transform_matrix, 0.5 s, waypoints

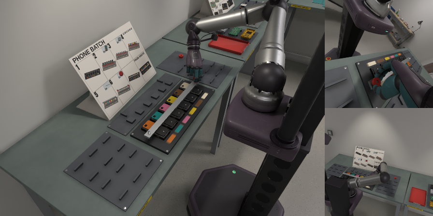R 385 -120 46, 0 0 -100, -57 82 0, 19, tips 15 29 124, 24 63 125, 6 63 125, -10 43 56, -22 42 51. Camera 5 819 737, 39 -64 -67, -85 -52 0
matrix: -0.820 -0.572 0.002 0.385 -0.572 0.820 0.002 -0.120 -0.002 0.000 -1.000 0.046; gripper: 0.019; thumb: 0.015 0.029 0.124; index: 0.024 0.063 0.125; middle: 0.006 0.063 0.125; ring: -0.010 0.043 0.056; little: -0.022 0.042 0.051

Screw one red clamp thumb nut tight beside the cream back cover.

matrix: -0.998 -0.064 0.007 0.385 -0.064 0.998 0.005 -0.120 -0.007 0.004 -1.000 0.046; gripper: 0.004; thumb: 0.019 0.059 0.112; index: 0.021 0.049 0.120; middle: 0.005 0.050 0.119; ring: -0.010 0.042 0.056; little: -0.021 0.041 0.052
